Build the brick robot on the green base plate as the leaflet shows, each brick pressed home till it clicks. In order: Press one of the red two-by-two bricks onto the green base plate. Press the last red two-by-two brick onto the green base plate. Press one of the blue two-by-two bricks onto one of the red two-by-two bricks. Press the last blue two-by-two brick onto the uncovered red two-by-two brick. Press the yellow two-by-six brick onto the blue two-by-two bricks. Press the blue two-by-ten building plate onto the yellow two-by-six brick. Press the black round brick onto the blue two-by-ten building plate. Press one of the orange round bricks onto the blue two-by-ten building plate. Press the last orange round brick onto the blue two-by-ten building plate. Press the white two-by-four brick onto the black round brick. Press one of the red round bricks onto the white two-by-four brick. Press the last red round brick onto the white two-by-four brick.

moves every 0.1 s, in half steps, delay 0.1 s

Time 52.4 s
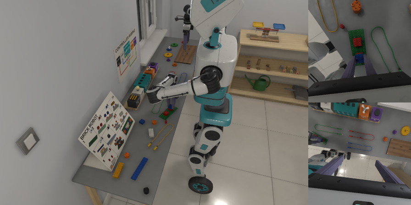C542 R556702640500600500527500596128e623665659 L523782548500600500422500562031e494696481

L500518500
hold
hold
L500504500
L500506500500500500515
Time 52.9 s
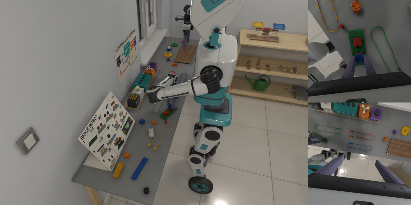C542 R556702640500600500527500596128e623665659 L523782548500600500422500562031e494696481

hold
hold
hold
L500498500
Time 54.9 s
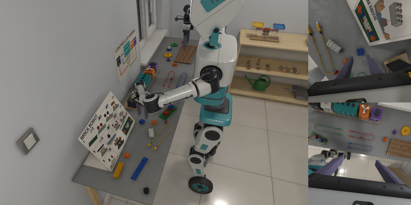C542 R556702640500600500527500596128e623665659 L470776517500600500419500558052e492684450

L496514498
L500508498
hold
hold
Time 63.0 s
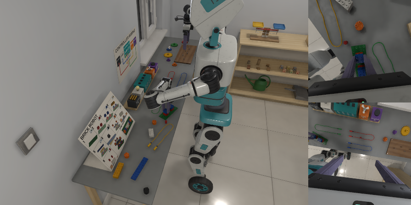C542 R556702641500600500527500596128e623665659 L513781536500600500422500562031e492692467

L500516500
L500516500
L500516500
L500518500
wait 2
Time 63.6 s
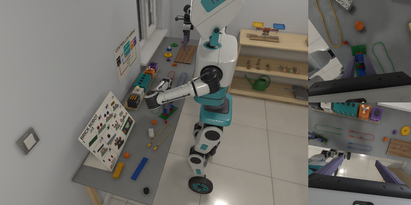C542 R556702640500600500527500596128e623665659 L513782536500600500422500562031e492693467

hold
L500504500
L500508500500500500515
hold
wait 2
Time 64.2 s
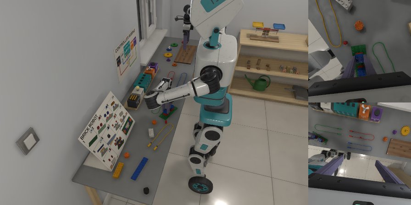C542 R556702641500600500527500596128e623665659 L513783536500600500422501562045e492693467

L498496500
L498478498
L495460492
L478462464500496500500
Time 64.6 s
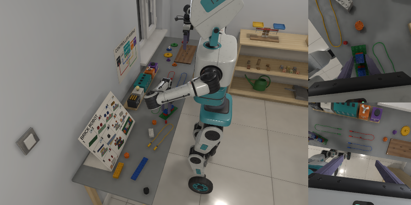C542 R556702641500600500527500596128e622665659 L513780536500600500422500562046e492691466

L457474434500492500506
L445486415500492500500
L442494410500492500500
L444498409500490500500
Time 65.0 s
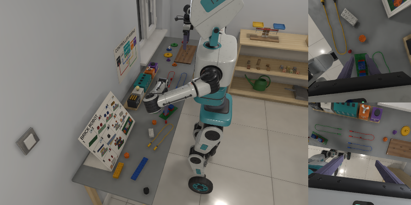C542 R556702640500600500527500596128e623665659 L503775521500600500419500558052e493686447

L442500410500490500500e527472415
L442502410500492500500e529470427
L442502410498492500500e533478430
L442502410498492500500e536482436
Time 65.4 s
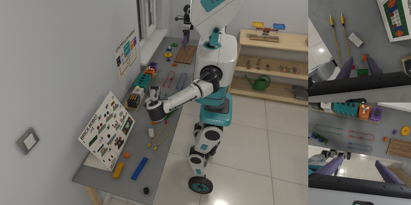C542 R556702641500600500527500596128e623665659 L491775501500600500415500552052e500680429

L440502410500490500500
L440502408500490500500
L442500408498492500500
L442500410498492500500
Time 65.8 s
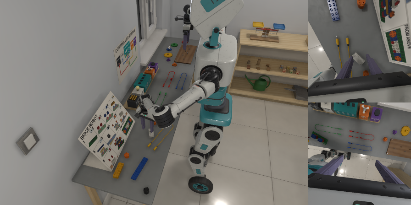C542 R556702641500600500527500596128e623665659 L478775481500600500411500546052e508677418

L442500412500490502500
L442500410500490502500
L442500410498492500500
L444500409498492500500e511492489
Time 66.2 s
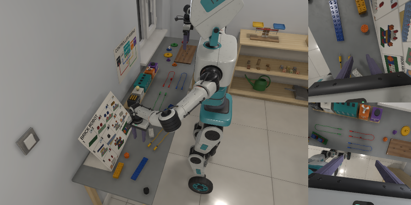C542 R556702641500600500527500596128e623665659 L465775461500600500408500540052e513676412

L444498409500490500500e505492493
L442498410500490502500e502498498
L440500412498492502500e493504507
L442502412498492500500e487508513
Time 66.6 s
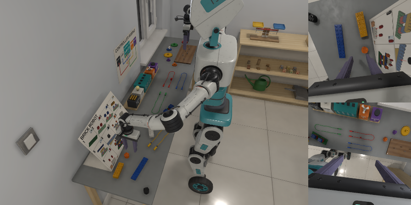C542 R556702641500600500527500596128e623665659 L452775442500600501406500534052e513675412

L442502412500492500500e480514520
L445500415500492502500e476512525
L452500425498492502500
L471510453
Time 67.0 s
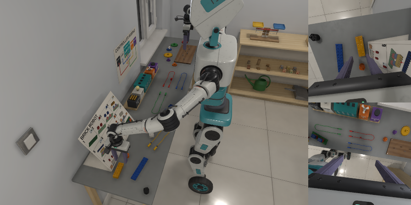C542 R556702641500600500527500596128e623665659 L440775423500600501404500528052e508678418

L488518479
L493514495
L496508498
hold
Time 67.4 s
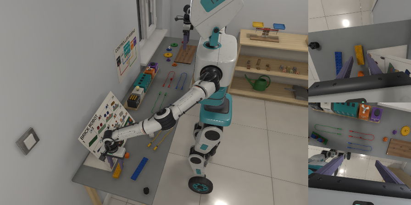C542 R556702641500600500527500596128e623665659 L437778419500600500404500527052e506681420

hold
hold
L502514500
L502528502
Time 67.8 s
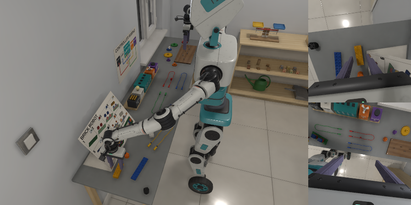C542 R556702641500600500527500596128e623665659 L437779419500600500404500527052e506681421

L502540504500498500500
L500542502
L502534502
L500522500
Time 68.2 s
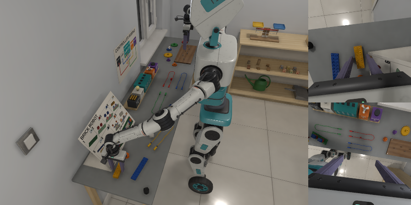C542 R556702641500600500527500596128e623665659 L438787419500600500404500526052e505686424

L500510500
hold
hold
L500500498500500500460
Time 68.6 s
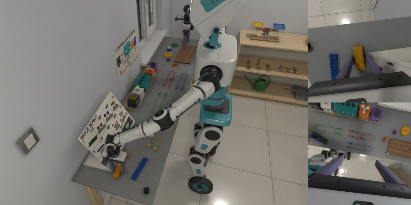C542 R556702641500600500527500596128e623665659 L438789419500600500404500526052e505687425

L500500498500500500460
L500500500500500500460
hold
hold
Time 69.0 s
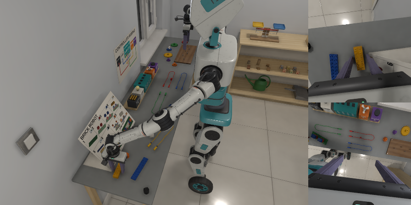C542 R556702641500600500527500596128e623665659 L438789419500600500404500526033e505687425

L500500500500500500467
hold
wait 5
L500478502
L505456508
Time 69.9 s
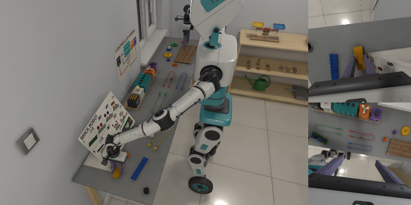C542 R556702641500600500527500596128e623665659 L438787419500600500404500526031e505686424

L521448530500504500500
L538452556500508498500
L550468577500508498500e526464463
L557484587502508498500e521474474
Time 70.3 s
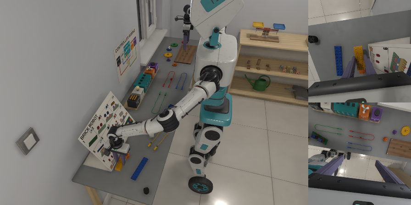C542 R556702641500600500527500596128e623665659 L445777430499600499405500530031e511677414

L560494590502508498500e512484485
L558494590502508498500
L558494592502508498500
L558494592502508500500
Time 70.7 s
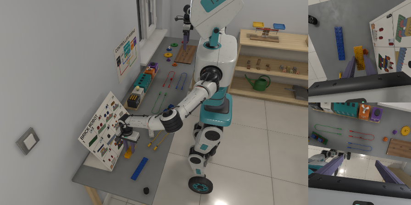C542 R556702641500600500527500596128e622665659 L458776450500600500407500536031e513675412

L558496592500508500500
L558496590500508498500
L556494593502510498500
L558492592502510498500e475504527
